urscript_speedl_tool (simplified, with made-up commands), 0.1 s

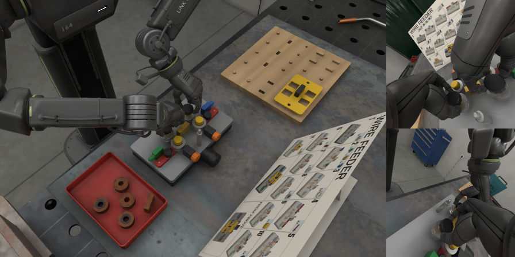R -71 675 478, 0 100 0, 48 0 88, 16, tips 13 20 105, 12 61 106, 6 36 62, -8 34 55, -18 33 50. L -15 676 543, -1 100 -1, -91 -1 41, 18, tips 12 -17 104, 13 -59 105, 5 -36 62, -8 -34 55, -18 -33 50. Base. Camera 778, 0 82 58, 100 0 0

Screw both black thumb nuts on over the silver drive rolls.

right: speedl(in_tool([-0.001, -0.009, -0.009, -0.02, -0.04, 0.65]), a=5)
right: rq_move(253)
right: set_thumb([0.000, 0.000, 0.000])
right: set_index([0.000, -0.052, 0.001])
right: set_middle([0.000, 0.000, 0.000])
right: set_ring([0.000, 0.000, 0.000])
right: set_little([0.000, 0.000, 0.000])
left: speedl(in_tool([0.005, 0.010, -0.005, -0.07, -0.04, 0.69]), a=5)
left: rq_move(199)
left: set_thumb([0.000, 0.000, 0.000])
left: set_index([0.002, 0.019, 0.001])
left: set_middle([0.000, 0.000, 0.000])
left: set_ring([0.000, 0.000, 0.000])
left: set_little([0.000, 0.000, 0.000])
set_base([0.000, 0.000, 0.00])
